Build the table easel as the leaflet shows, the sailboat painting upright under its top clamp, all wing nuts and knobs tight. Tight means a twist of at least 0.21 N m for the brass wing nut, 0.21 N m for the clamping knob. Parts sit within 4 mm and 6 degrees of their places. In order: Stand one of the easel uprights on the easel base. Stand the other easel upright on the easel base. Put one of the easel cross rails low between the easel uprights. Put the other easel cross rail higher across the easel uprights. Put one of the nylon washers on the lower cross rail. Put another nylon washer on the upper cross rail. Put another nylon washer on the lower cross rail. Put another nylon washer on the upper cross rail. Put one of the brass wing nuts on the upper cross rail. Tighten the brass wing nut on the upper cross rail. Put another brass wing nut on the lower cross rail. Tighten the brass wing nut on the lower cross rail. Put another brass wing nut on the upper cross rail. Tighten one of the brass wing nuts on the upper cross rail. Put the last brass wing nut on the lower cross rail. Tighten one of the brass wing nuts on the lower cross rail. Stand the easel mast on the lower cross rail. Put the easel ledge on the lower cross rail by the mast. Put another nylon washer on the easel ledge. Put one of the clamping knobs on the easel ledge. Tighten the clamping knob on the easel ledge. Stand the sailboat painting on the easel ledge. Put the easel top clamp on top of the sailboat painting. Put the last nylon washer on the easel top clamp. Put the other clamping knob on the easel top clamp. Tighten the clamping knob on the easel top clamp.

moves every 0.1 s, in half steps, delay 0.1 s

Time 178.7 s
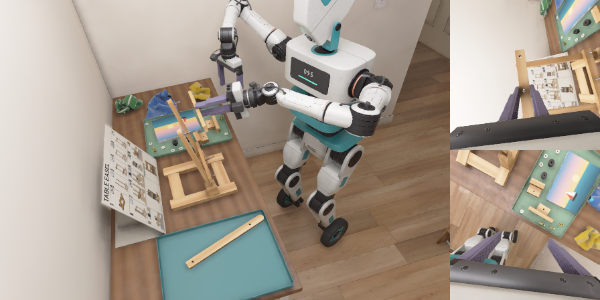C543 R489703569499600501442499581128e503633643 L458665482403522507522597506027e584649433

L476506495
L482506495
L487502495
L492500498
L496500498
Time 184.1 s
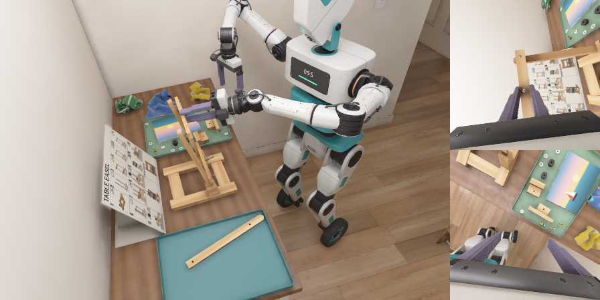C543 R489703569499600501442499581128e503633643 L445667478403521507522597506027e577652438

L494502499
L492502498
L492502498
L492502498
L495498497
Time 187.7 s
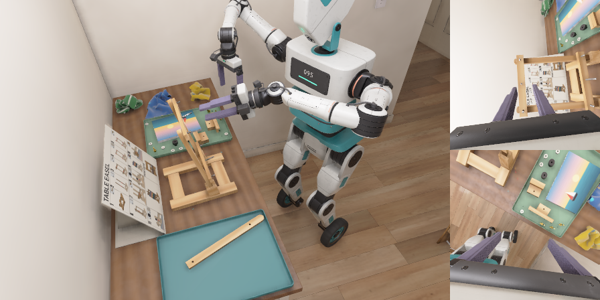C543 R489703569499600501442499581128e503633643 L465666478404527505528595517042e589648431

L553526466524488483500
L552524464527488482500e547492483
L551522465525488481500
L551524465525486481500
L552526464525486481500
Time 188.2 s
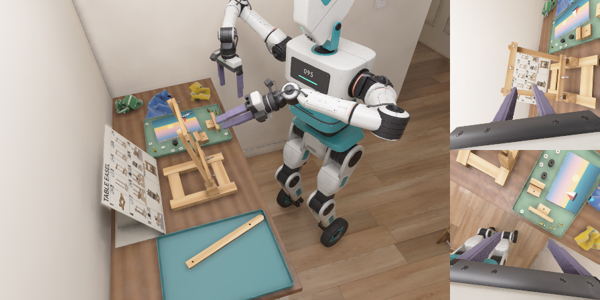C543 R489703569499600501442499581128e503633643 L480673469409541502538582542042e602647426

L551524461522484482500
L550522458522482482500
L550524458522482482500
L549524460522482484500
L549524460522480484500e540502496
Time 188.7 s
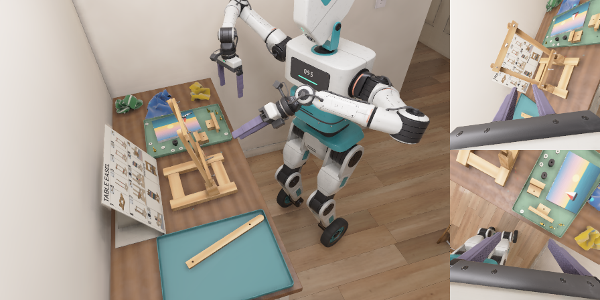C543 R489703569499600501442499581128e503633643 L494679458416555499541564565042e614649423

L548524459522480484500
L545522460522480484500
L545522460520480483500
L545522460520478483500
L542520461520476483500
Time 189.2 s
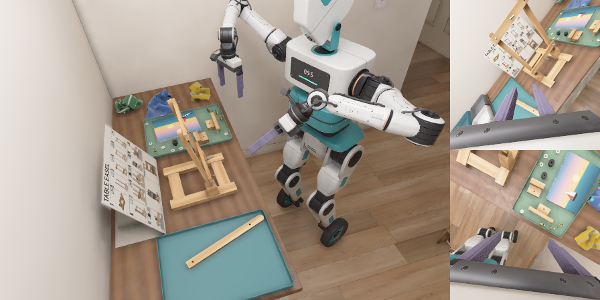C543 R489703569499600501442499581128e503633643 L507685448426567496534543584042e624651422

L542520461517476484500
L545522460516476486500
L546524458516476486500e526502502
L546526458516474486500
L543524459514474485500
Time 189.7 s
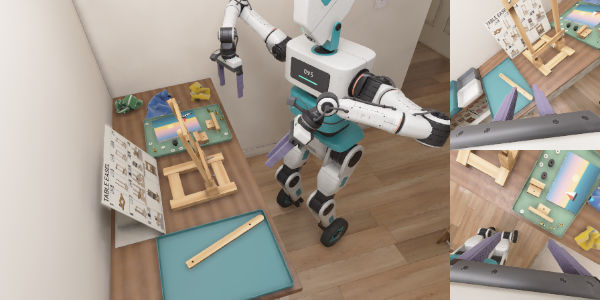C543 R489703569499600501442499581128e503633643 L519691437437577492518524595042e632653422

L542526461515474483500
L542526461514474485500
L542526461513474487500
L543524459513472487500
L544522457512472486500
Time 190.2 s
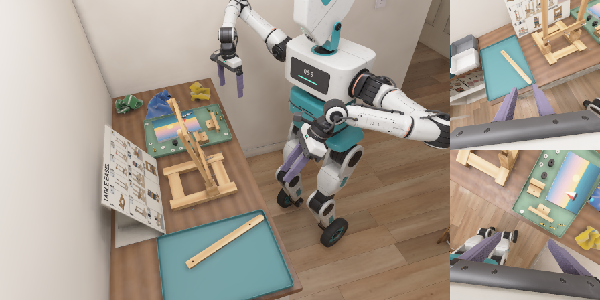C543 R489703569499600501442499581128e503633643 L531698426450586490495509599042e637655423

L542520456510470485500
L540518460509470487500e508496502
L538518461509470487500
L539518459508470488500
L538522461506470488500
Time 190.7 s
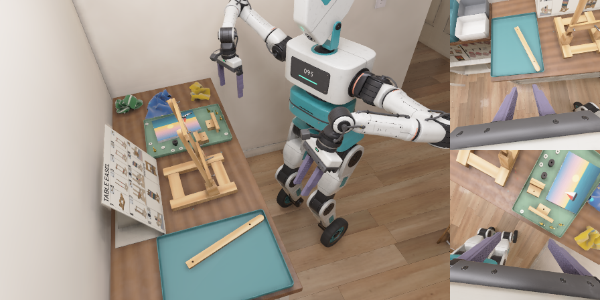C543 R489703569499600501442499581128e503632643 L542703415464592487468501595042e640656423

L537522463506472488500
L534518468506476488500
L531514475505480489500
L522508482504486493500
L513506487502490496500
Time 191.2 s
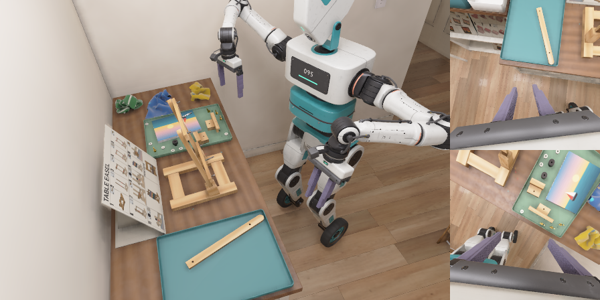C543 R489703569499600501442499581128e503632643 L551708407477596486448500585042e640657423

L505504494
hold
hold
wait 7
R503500499498500499500
R508500497497500496500
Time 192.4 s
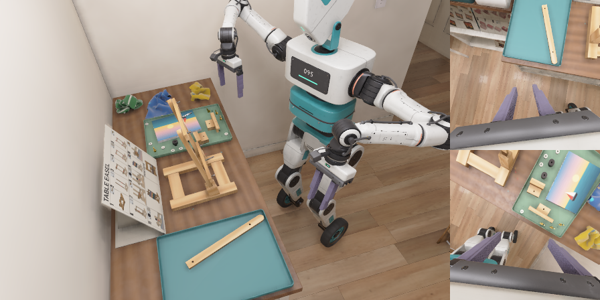C543 R489703569499600501442499581128e503632643 L553708406478596486445500584042e641657423

R512500495496502496500e508496502
R514500494496502494500
R519500494495502493500e512494504
R521500490491504491500e514494507 L500498500e501492503
R524498488489504490500e513494509
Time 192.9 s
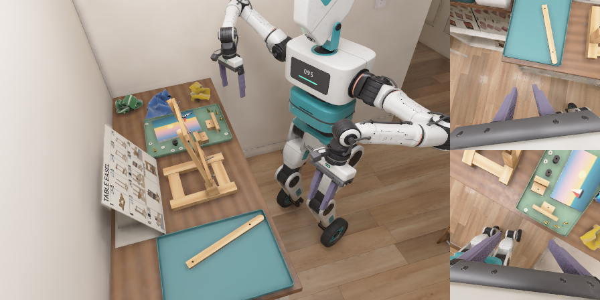C543 R493703568504600497443505582128e505632644 L553708406478596486445500584042e641658423

R529496488488504487500e515492510
R530496484487506487500e519492512
R532494480485508486500e521494513
R531490478483510485500e522494514
R531486473480512483500e524494514
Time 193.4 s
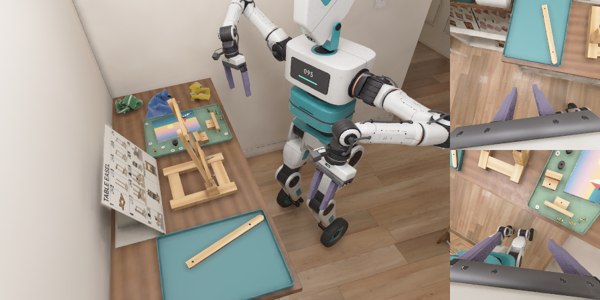C543 R501702564515598485449521583128e510630647 L553708406478596486445500584042e641656423

R531482471478514482500e528496516
R530478468476516481500e529498517
R526472466473518482500e532498521
R521466463471522483500e534500522
R514460460469524482500e536502523
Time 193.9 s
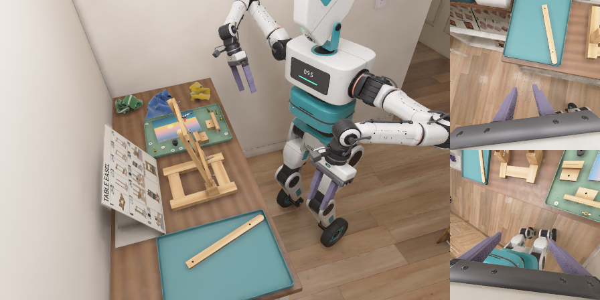C543 R509697556527588462467546582128e517629652 L553708406478596486445500584042e641656423

R505454460467526481500e538506522
R496448460465530480500e541510525
R485440463461534480500e543514526
R473434469459538479500e544516529
R462430474459540479500e545522527
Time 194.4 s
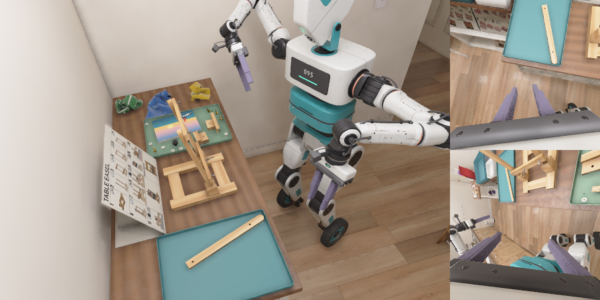C543 R509683545526565429499574567128e528631658 L553708406478596486445500584042e641656423

R450428484459542479500e545528527
R439426496457546478500e546532528
R430428510456548476500
R420434525455548473500e543542526
R414442537455550468500
